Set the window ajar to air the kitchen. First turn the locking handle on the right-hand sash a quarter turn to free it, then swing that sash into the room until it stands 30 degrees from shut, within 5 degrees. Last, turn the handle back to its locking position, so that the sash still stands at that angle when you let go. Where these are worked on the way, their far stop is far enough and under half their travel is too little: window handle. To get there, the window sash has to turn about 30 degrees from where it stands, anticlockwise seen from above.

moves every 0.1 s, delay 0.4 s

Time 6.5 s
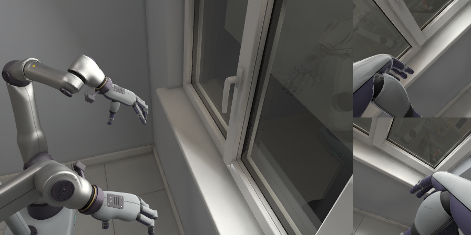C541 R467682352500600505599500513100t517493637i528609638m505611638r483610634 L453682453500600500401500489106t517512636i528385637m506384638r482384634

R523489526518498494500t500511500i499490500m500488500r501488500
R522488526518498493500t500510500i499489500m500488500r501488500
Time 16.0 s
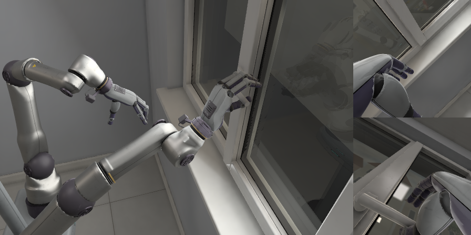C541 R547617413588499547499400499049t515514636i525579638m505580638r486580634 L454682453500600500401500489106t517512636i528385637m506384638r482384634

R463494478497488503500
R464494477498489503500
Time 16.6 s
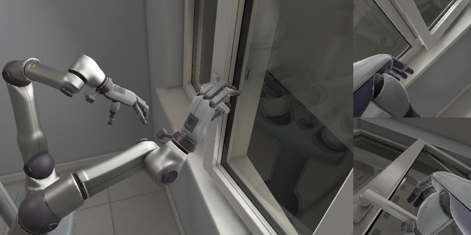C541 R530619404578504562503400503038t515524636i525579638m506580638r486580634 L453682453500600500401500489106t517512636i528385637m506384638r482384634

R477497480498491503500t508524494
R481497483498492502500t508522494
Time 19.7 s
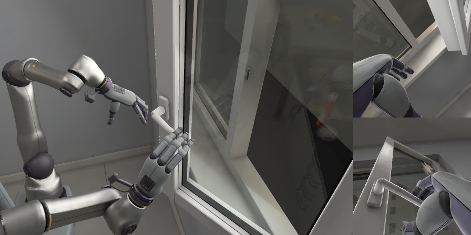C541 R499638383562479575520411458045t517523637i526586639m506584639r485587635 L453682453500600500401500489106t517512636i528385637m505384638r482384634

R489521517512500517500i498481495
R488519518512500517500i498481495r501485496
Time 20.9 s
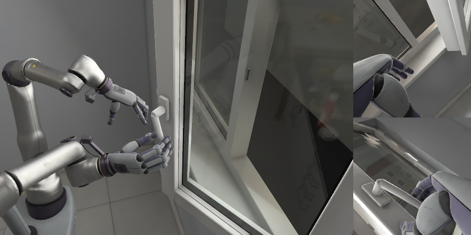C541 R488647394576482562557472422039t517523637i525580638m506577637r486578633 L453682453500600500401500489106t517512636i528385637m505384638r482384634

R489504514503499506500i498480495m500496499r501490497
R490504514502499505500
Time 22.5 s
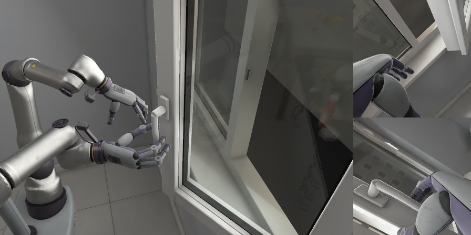C541 R485647397580488558559503419062t517508637i525578637m506595637r485588634 L453682453500600500401500489106t517512636i528385637m506384638r482384634

R468505478
R475504483
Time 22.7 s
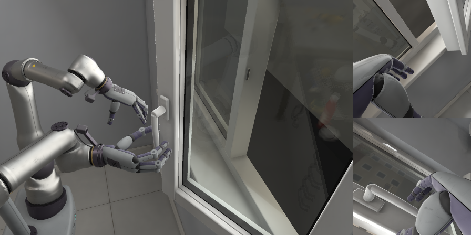C541 R484648393581488558559503419069t517506637i526587638m506597637r484595633 L453682453500600500401500489106t517512636i528385637m505384638r482384634

R484503489 L500500499
R492502494
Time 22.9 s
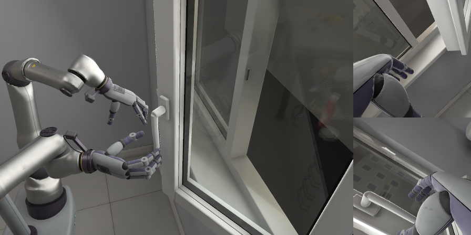C541 R477649388581488558559503419074t517506637i526595638m506597637r484597633 L453682453500600500401500489106t517512636i528385637m505384638r482384634

R497501498
hold
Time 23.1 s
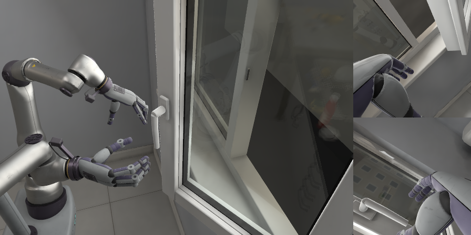C541 R469650383581488558558503419075t517506637i527596638m505597637r484598634 L453682453500600500401500489106t517512636i528385637m505384638r482384634

hold
hold
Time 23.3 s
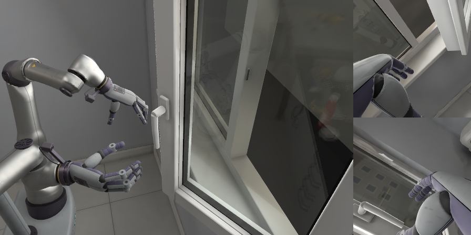C541 R466650381581488558558503419075t517506637i527596638m506597637r484598634 L453682453500600500401500489106t517512636i528385637m506384638r482384634

hold
hold
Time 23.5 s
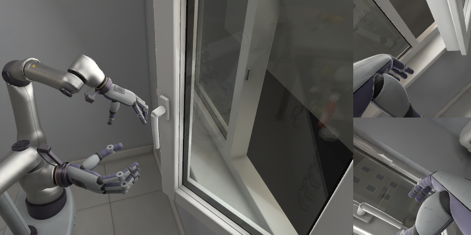C541 R465651380581489558558503419075t517506637i527596638m505597637r484598634 L453682453500600500401500489106t517512636i528385637m506384638r482384634

hold
hold
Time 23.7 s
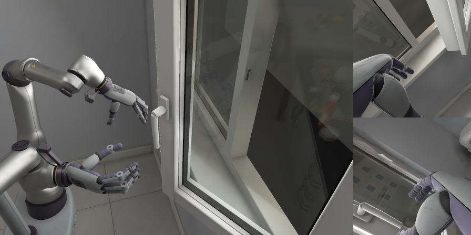C541 R465651380581489558558503419075t517506637i527596638m505597637r484598634 L453682453500600500401500489106t517512636i528385637m505384638r482384634

hold
hold
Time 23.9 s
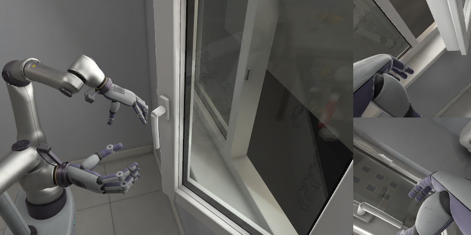C541 R465651380581489558559503419075t517506637i527596638m505597637r484598634 L453682453500600500401500489106t517512636i528385637m506384638r482384634

hold
hold
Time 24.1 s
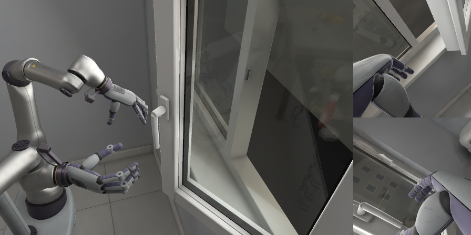C541 R465651380581489558559503419075t517506637i527596638m506597637r484598634 L453682453500600500401500489106t517512636i528385637m505384638r482384634

hold
hold
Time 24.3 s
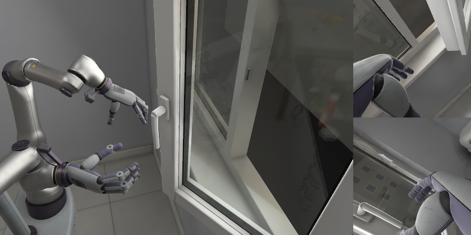C541 R465651380581489558559503419075t517506637i527596638m505597637r484598634 L453682453500600500401500489106t517512636i528385637m505384638r482384634

done
